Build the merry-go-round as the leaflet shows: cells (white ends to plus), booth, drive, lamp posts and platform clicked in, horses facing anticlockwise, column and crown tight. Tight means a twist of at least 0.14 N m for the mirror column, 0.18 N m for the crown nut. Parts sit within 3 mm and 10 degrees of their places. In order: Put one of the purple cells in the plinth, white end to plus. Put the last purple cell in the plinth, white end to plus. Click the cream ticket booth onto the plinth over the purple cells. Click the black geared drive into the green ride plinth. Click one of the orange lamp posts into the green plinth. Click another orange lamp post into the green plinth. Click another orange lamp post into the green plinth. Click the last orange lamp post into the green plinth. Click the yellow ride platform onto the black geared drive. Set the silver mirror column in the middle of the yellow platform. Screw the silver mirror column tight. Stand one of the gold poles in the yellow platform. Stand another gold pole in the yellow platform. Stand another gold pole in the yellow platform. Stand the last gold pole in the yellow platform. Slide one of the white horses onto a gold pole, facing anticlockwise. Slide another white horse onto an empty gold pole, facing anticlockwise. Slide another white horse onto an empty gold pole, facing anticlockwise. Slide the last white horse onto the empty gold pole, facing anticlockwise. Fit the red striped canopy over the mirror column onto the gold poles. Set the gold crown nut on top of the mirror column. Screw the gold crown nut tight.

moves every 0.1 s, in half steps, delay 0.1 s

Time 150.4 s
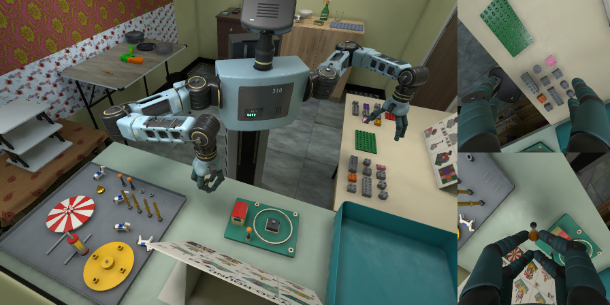C544 R487655370501600500590500543012t518487631i519514631m481506631r481494631e416616399 L659654442499600499554500416112t519566631i519434631m481434631r481566631e628606513

R641508512
R639518514500496498500
R634540517
R626562517
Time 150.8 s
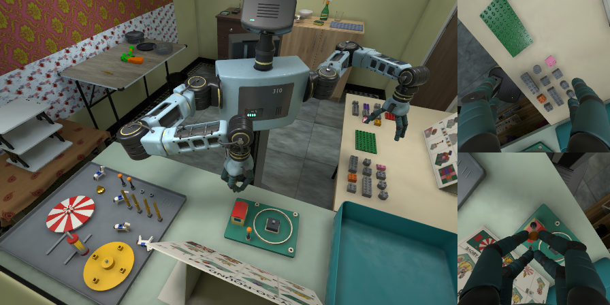C544 R510656371500600500589500545012t518487631i519514631m481506631r481494631e434618381 L659654442499600499554500416112t519566631i519434631m481434631r481566631e628606513

R605590517
R581604514
R549596509498498496500
R522576504
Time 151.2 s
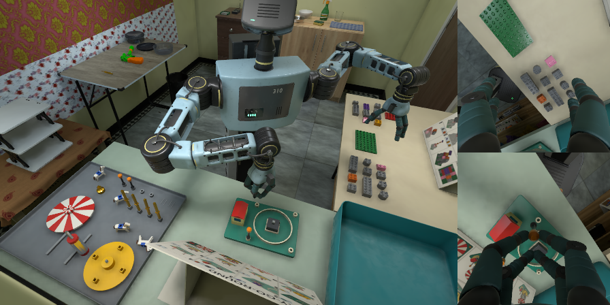C544 R528670374500600501589500545012t518487631i519514631m481506631r481494631e451624373 L659654442499600499554500416112t519566631i519434631m481434631r481566631e628606513

R506548502
hold
hold
hold
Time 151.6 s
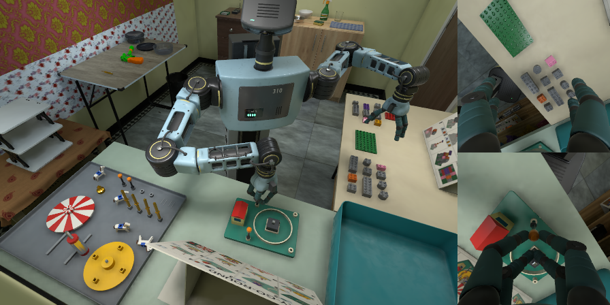C544 R530678374501600500589499546012t518487631i519514631m481506631r481494631e453629374 L659654442499600499554500416112t519566631i519434631m481434631r481566631e628606513

R498500502
R498500502
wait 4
R496498502
hold
hold
hold
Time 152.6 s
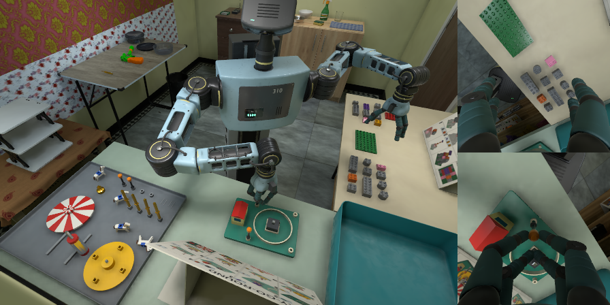C544 R529678374502600500589499546012t518487631i519514631m481506631r481494631e453629374 L659654442499600499554500416112t519566631i519434631m481434631r481566631e628606513

R496500502
R496504504
R496508506500500502500
R496510506
R496512504
R498512502
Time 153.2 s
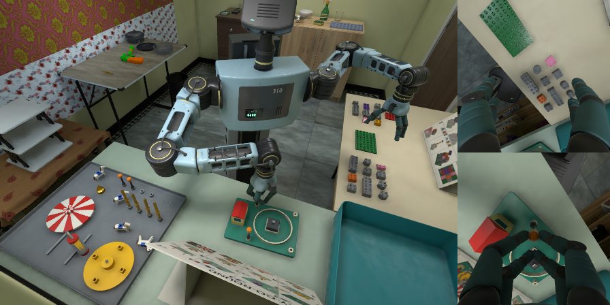C544 R529679375501600500589499546012t518487631i519514631m481506631r481494631e453630374 L659654442499600499554500416112t519566631i519434631m481434631r481566631e628606513

R498512500
R498498502
hold
hold
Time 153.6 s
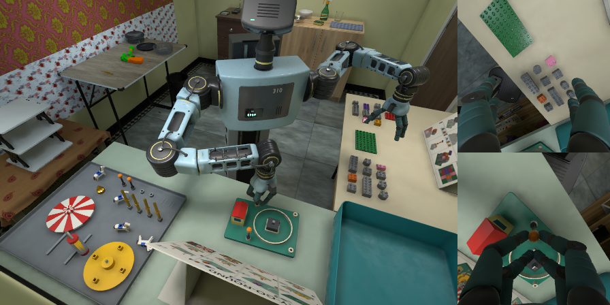C544 R529680375501600500589500546011t518487631i519514631m481506631r481494631e453630374 L659654443499600499554500416112t519566631i519434631m481434631r481566631e628606513

Rt500504499i500490496
hold
hold
R498500500
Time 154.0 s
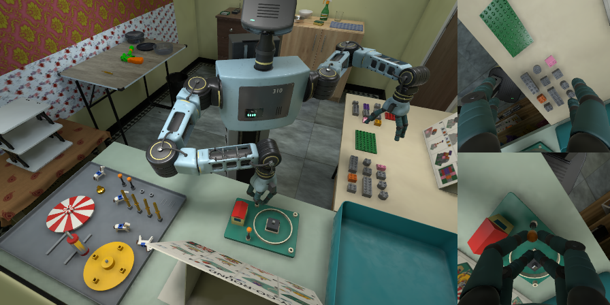C544 R529680375501600500589499546008t518487631i519512630m481506631r481494631e453630374 L659654442499600499554500416112t519566631i519434631m481434631r481566631e628606513

R498498500i500493498
R500494502
R500492504498500498500
R502494504
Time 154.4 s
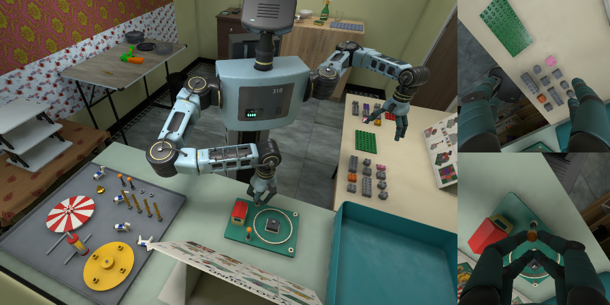C544 R529679375501600500589499546009t518487631i519512630m481506631r481494631e453630374 L659654442499600499554500416112t519566631i519434631m481434631r481566631e628606513

R502500502
R500504502
R500510502
R498512502
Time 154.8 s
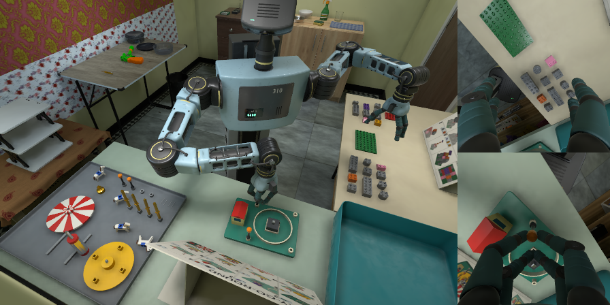C544 R530679375501600499589499546009t518487631i519512630m481506631r481494631e453630374 L659654442499600499554500416112t519566631i519434631m481434631r481566631e628606513

R498514502
R498514502
R498516502
R498514502
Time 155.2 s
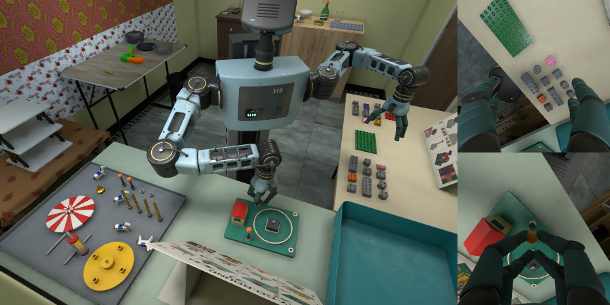C544 R530681375501600499589499546008t518487631i519511630m481506631r481494631e453631374 L659654442499600499554500416112t519566631i519434631m481434631r481566631e628606513

R498512502t500504499
R498512502i500497498
hold
hold
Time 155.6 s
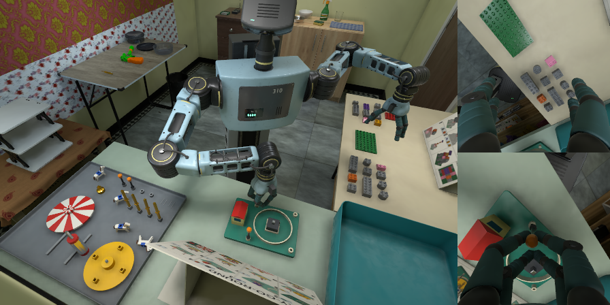C544 R530683375501600499589499546003t518489630i519508629m481506631r481494631e453632374 L659654442499600499554500416112t519566631i519434631m481434631r481566631e628606513

Ri500497499
R498500500
hold
hold
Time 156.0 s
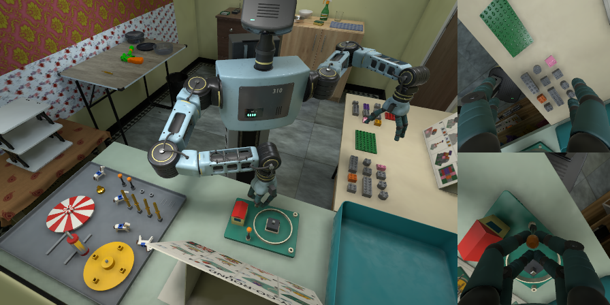C544 R530684375501600499589499546003t518489630i519509629m481506631r481494631e453632374 L659654442499600499554500416112t519566631i519434631m481434631r481566631e628606513

hold
hold
hold
R496496502
R496494502
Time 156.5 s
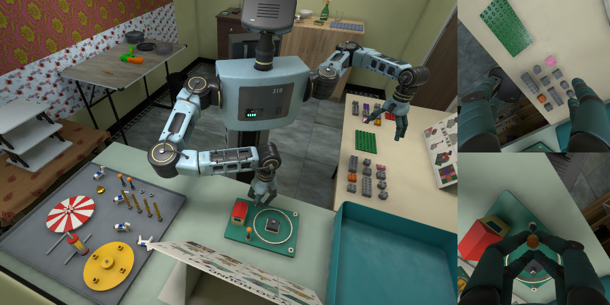C544 R530684375501600499589499546003t518489630i519509629m481506631r481494631e453632374 L659654442499600499554500416112t519566631i519434631m481434631r481566631e628606513

R494494500498500500500
R494496500496500502500
hold
hold
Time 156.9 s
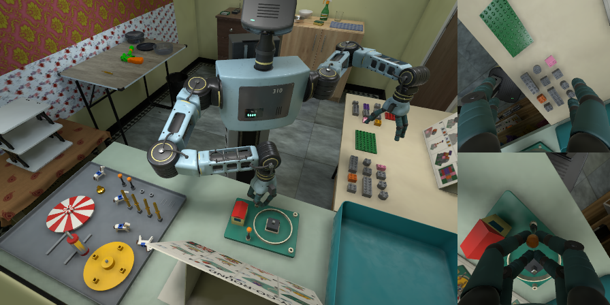C544 R530683375501600498589501546004t518489631i519509629m481506631r481494631e453631374 L659654442499600499554500416112t519566631i519434631m481434631r481566631e628606513

hold
R498500502
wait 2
R498500502500500502500
R498500502498500504500
R500502502498500506500
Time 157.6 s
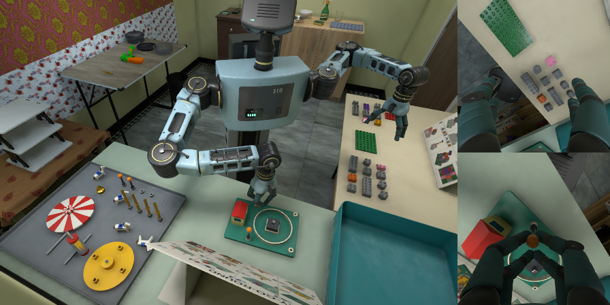C544 R529683375500600498589501546004t518489631i519509629m481506631r481494631e453631374 L659654442499600499554500416112t519566631i519434631m481434631r481566631e628606513

R500504502
R500506502
R498508502
R496508502
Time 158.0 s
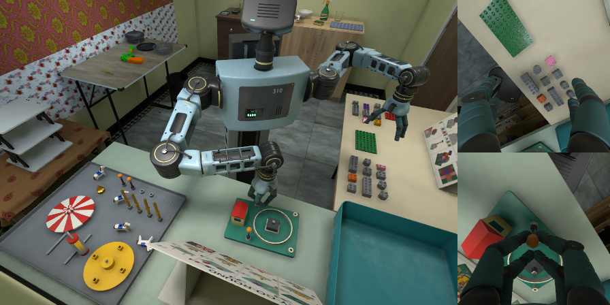C544 R530684375497600497589504546004t518489631i519509629m481506631r481494631e455631374 L659654442499600499554500416112t519566631i519434631m481434631r481566631e628606513

hold
hold
hold
Rt500504498i500497499
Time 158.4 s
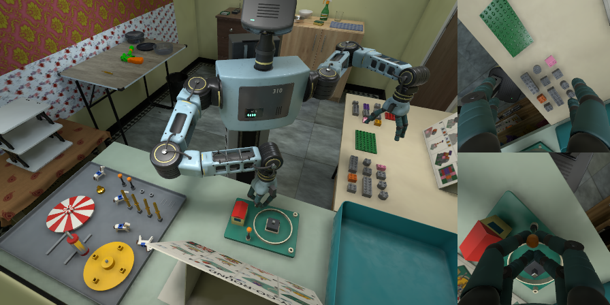C544 R530685375497600497589504546004t518489631i519509629m481506631r481494631e455632374 L659654442499600499554500416112t519566631i519434631m481434631r481566631e628606513

hold
Rt500505498i500495499m500487495r500513495
Rt500508496i500489495m500482491r500518491
Rm500481491r500519491
Ri500488495m500481490r500519490
hold
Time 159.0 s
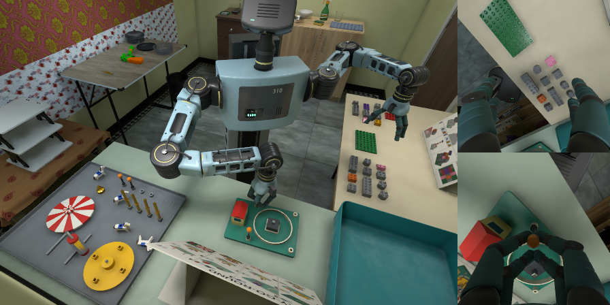C544 R530685375497600497589504546002t518491630i519509629m481505632r481495632e455632374 L659654442499600499554500416112t519566631i519434631m481434631r481566631e628606513

R498502500
R498504502
R498506502
R498508502
R498510502
R498510502
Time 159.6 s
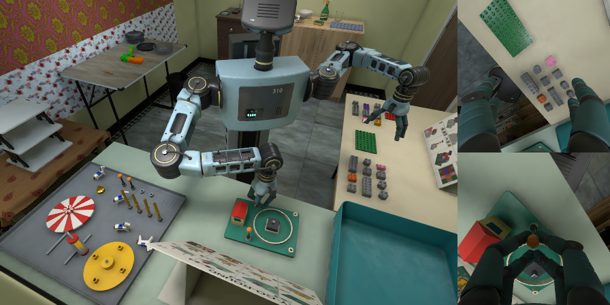C544 R530686375497600497589504546002t518491630i519509629m481505632r481495632e455632374 L659654442499600499554500416112t519566631i519434631m481434631r481566631e628606513

hold
R496508502
hold
hold
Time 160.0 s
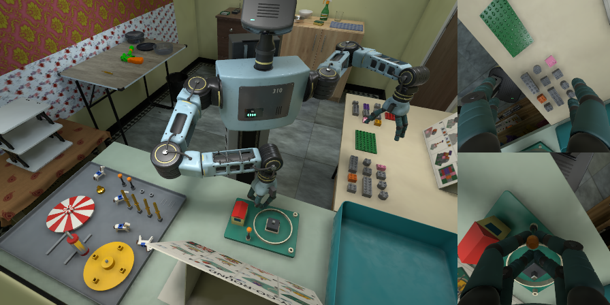C544 R530686375497600497589504546002t518490629i519508629m481505632r481495632e455633374 L659654443499600499554500416112t519566631i519434631m481434631r481566631e628606513

hold
R498504500
R498502500
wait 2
R498502502t500506498i500492497m500485493r500515493
R498500502t500502499i500497499m500495498r500505498
Rt500499500i500501500m500501500r500499500
R496498500t500497500i500503500m500503500r500497500
Rt500495500i500505500m500505499r500495499
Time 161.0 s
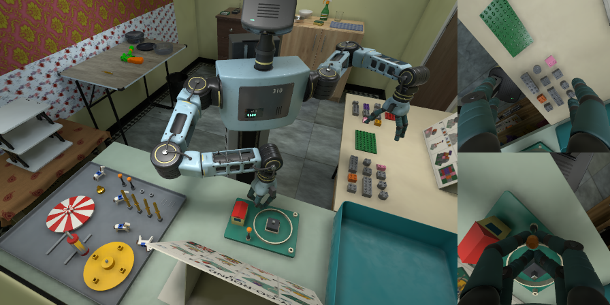C544 R530686375497600497589504546004t518489630i519509629m481507632r481493632e455633374 L659654442499600499554500416112t519566631i519434631m481434631r481566631e628606513

Rt500486501i500514501m500516499r500484499
Rt500490501i500514501m500514499r500486499
R498500502t500495501i500508501
hold
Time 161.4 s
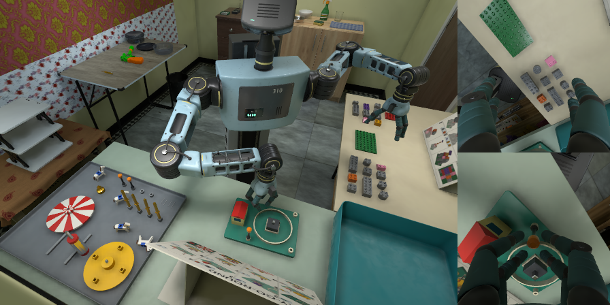C544 R529686375497600497589504546028t518478630i519521630m481519631r481480631e455632374 L659654442499600499554500416112t519566631i519434631m481434631r481566631e628606513

hold
R498474500
R498450500
R490432499t500499500
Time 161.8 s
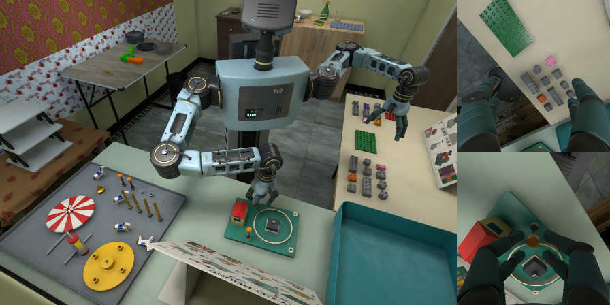C544 R529683375497600497589504546028t518479631i519522631m481522631r481478631e455631374 L659654442499600499554500416112t519566631i519434631m481434631r481566631e628606513

R476430498500502500500
R443438494
R411444490500504500500
R383454486502506500500
